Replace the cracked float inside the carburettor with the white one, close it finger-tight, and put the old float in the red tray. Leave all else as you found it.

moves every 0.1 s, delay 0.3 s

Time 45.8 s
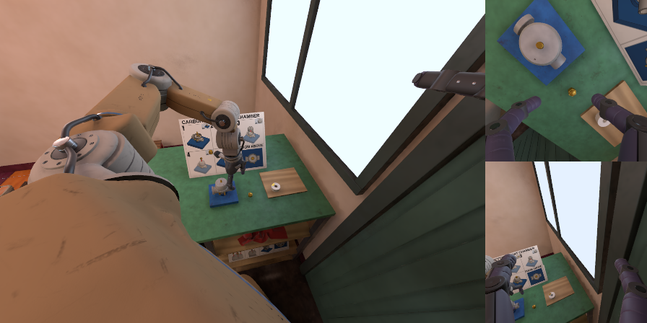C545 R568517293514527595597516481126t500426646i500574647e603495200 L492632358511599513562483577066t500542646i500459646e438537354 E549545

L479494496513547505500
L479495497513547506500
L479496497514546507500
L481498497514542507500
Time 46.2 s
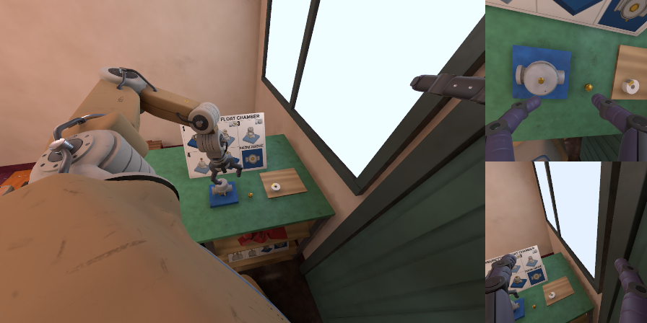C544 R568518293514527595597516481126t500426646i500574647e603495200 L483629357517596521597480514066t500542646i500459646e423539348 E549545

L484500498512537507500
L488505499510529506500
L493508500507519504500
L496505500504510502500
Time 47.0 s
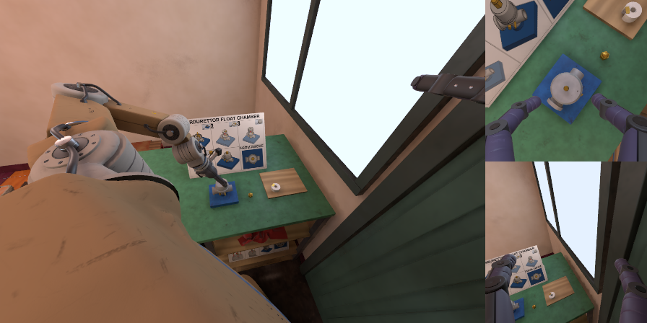C544 R568518293514527595597516481126t500426646i500574647e603495200 L473632357524593529577501436066t500542646i500459646e407542337 E549545

L504513503
L505517505
L505517505
L504513503500500499500
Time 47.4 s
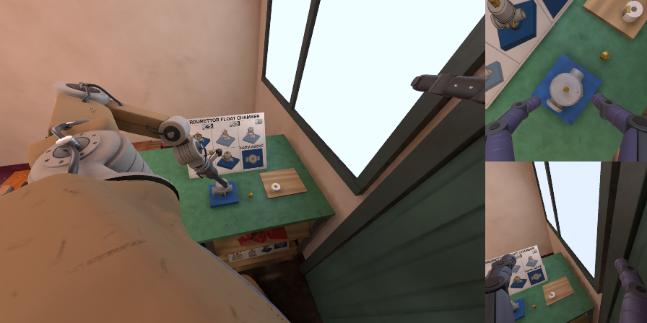C544 R568518293514527595597516481126t500426646i500574647e603495200 L474635358524593529577500436066t500542646i500459646e409542339 E549545

L502509501
L501504500
hold
hold
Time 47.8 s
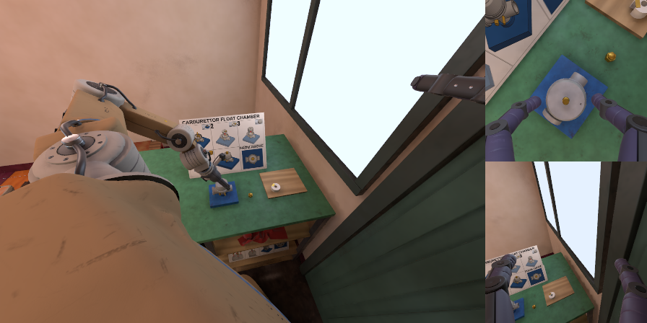C544 R568518293514527595597516481126t500426646i500574647e603495200 L476642360524593529577500436066t500542646i500459646e413543342 E549545

hold
Lt500495500i500505500
hold
Lt500495500i500505500
Lt500495500i500505500
Lt500495500i500505500
Lt500495500i500505500
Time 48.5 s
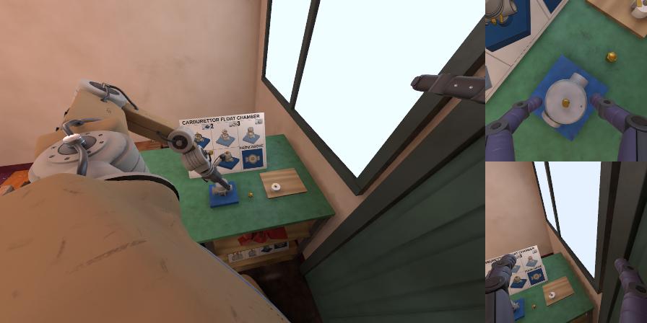C544 R568518293514527595597516481126t500426646i500574647e603495200 L476642360524593529577500436058t500537646i500463646e413543342 E549545

Lt500495500i500505500
Lt500495499i500507499
Lt500486497i500521495
Lt500478493i500533489
L500493499t500476492i500536487
L500483499t500474491i500537486
L500475499
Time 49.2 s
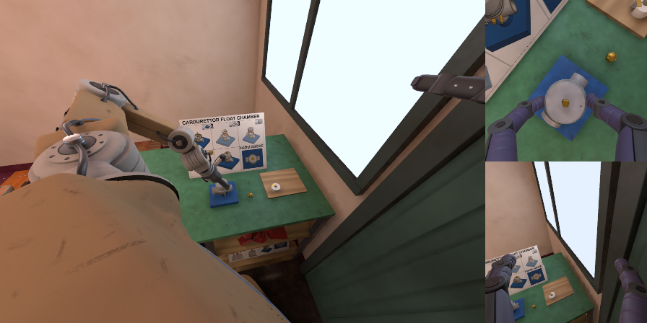C544 R568518293514527595597516481126t500426646i500574647e603495200 L476642360524593529577500436048t500532646i500468647e413543342 E549545

L500472498t500475492
L505470502
L512469508
L523477516
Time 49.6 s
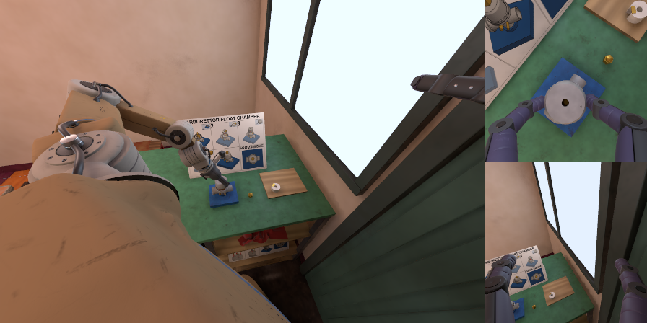C544 R568518293514527595597516481126t500426646i500574647e603495200 L476635360525593529577500436046t500531646i500468646e410542340 E549545

L535493525
L542508529
L541517528
L538525526
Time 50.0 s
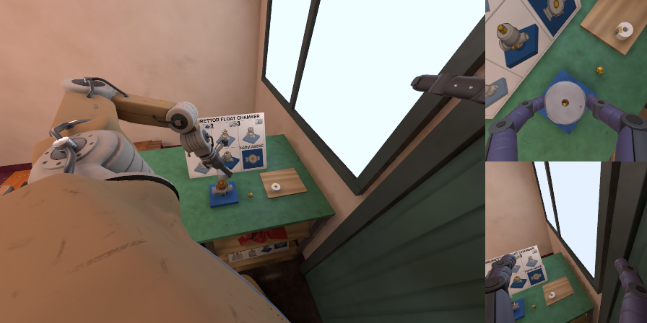C544 R568518293515527595597516481126t500426646i500574647e603495200 L483625366525593529577499436046t500531646i500468646e419540346 E549545

L533532522
L526537517
L519541513
L511539508
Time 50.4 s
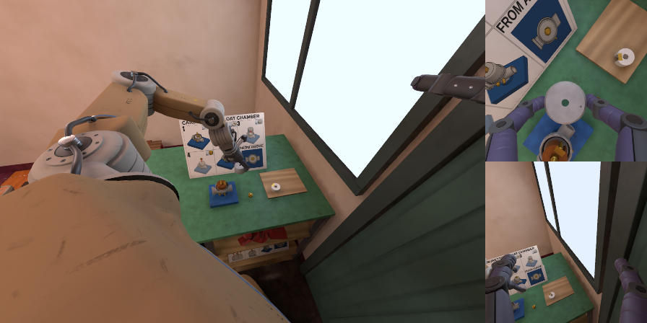C545 R568518293515527595597516481126t500426646i500574647e603495200 L500634378524593528577500436046t500531646i500468646e438543354 E549545

L505534503
L501526500
L499519499
L499511498
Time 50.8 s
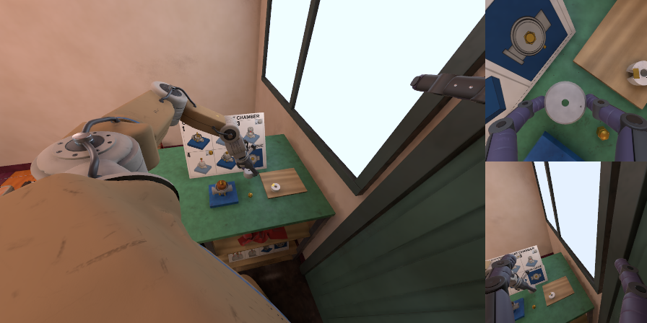C545 R568518293514527595597516481126t500426646i500574647e602495200 L508652384524593528577500436046t500531646i500468646e450552354 E549545

L499503499
hold
hold
hold
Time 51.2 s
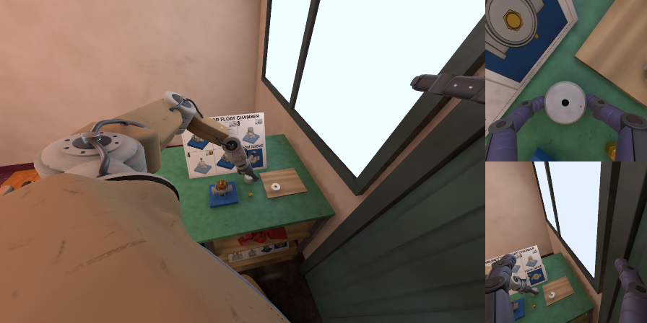C545 R568518293514527595597516481126t500426646i500574647e603495200 L508660384524593528577500436046t500531646i500468646e452555354 E549545

Lt500487497i500520495
Lt500499500i500501500
Lt500502500i500498500
Lt500504500i500496500
Lt500509500i500492500
Lt500510500i500492500
Lt500506500i500495500
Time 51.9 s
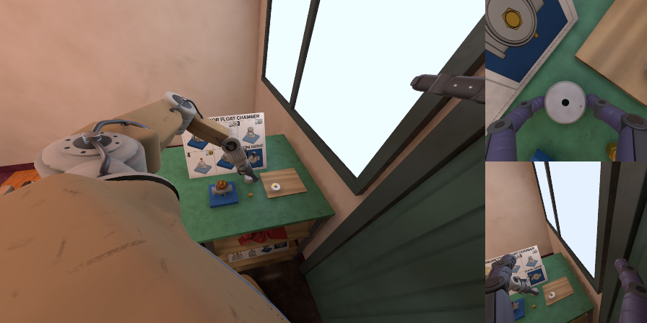C544 R568518293514527595597516481126t500426646i500574647e603495200 L508660384524593529577500436053t500535646i500465647e451555354 E549545

hold
L499492497
L496479493
L490465489
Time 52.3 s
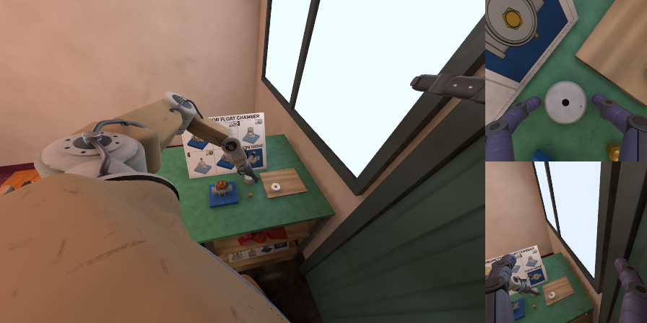C544 R568518293514527595597516481126t500426646i500574647e603495200 L508660384524593529577500436067t500542646i500459647e451555354 E549545

L484455484
L477453479
L469458475
L462465470
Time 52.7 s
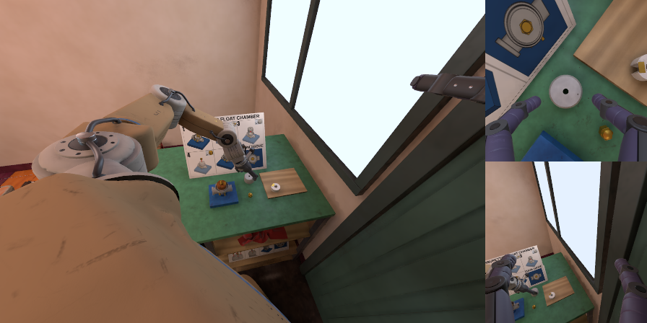C545 R568518293514527595597516481126t500426646i500574647e603495200 L502644378525592529577500436067t500542646i500459647e442548354 E549545

L457474467
L457483467
L459489469
L466497475
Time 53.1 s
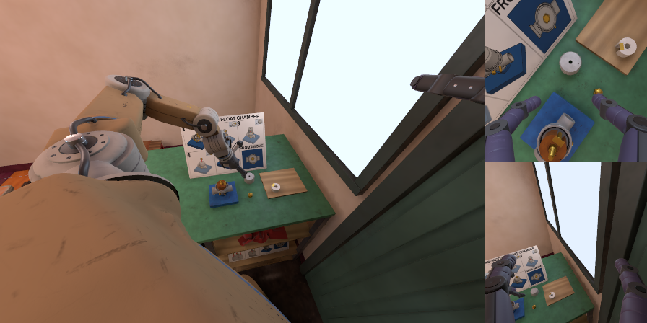C544 R568518293514527595597516481126t500426646i500574647e603495200 L488631367525592529577500436067t500542646i500459647e422542348 E549545

L477507484
L488509492
L496504496
L499500498
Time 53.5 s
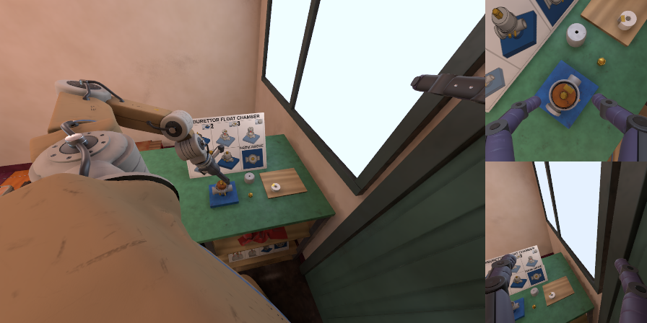C544 R568518293514527595597516481126t500426646i500574647e603495200 L474631358525592529577500436067t500542646i500459647e408541338 E549545

hold
hold
L502506501t500497500i500504500
L504514504t500489499i500516498
